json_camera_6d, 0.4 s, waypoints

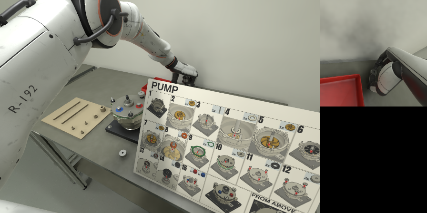R 137 -101 840, 10 76 64, 93 -31 22, 9, tips 25 44 154, 25 86 156, 9 64 89, -14 60 80, -31 60 73. Camera 1321, -5 -77 -63
{"arm": {"position": [0.137, -0.101, 0.840], "rotation": [-0.365, -0.574, 0.733, 0.926, -0.308, 0.220], "gripper": 0.009, "thumb": [0.025, 0.044, 0.154], "index": [0.025, 0.086, 0.156], "middle": [0.009, 0.064, 0.089], "ring": [-0.014, 0.060, 0.080], "little": [-0.031, 0.060, 0.073]}}

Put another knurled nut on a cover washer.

{"arm": {"position": [0.113, -0.158, 0.780], "rotation": [-0.260, -0.599, 0.757, 0.961, -0.241, 0.139], "gripper": 0.000, "thumb": [0.026, 0.054, 0.150], "index": [0.027, 0.076, 0.151], "middle": [0.009, 0.064, 0.089], "ring": [-0.015, 0.060, 0.079], "little": [-0.031, 0.060, 0.073]}}
